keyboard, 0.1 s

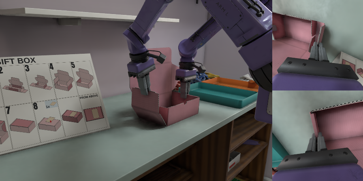R 229 295 1151, 0 100 0, -69 0 -73, 8. L 41 227 942, 19 96 20, -66 28 -69, 6. Base. Camera 1166, 1 23 97, 100 -2 0

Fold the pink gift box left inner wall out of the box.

R> x8 L> a1 s1 i2 l2 z2
